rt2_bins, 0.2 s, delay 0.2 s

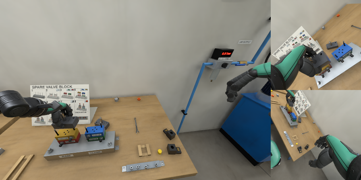R 270 -330 445, -1 0 -100, 87 50 -1, 62, tips 15 8 124, 21 85 125, 4 85 125, -13 85 122, -28 88 109. L 468 289 228, -1 -1 -100, -99 10 1, 40, tips 16 -20 124, 21 -75 125, 3 -75 125, -13 -75 122, -27 -74 109. Base. Camera 116 -10 601, 85 -10 -52, -11 -99 1

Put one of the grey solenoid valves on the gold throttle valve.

0 128 128 128 128 128 128 90 128 128 128 128 128 128 128 128 128 128 128 128 128 128 128 130 133 125 128 128 132 188 128 128 128 128 128 128 128 128 128 128 128 128 128 128 128 128 128 128
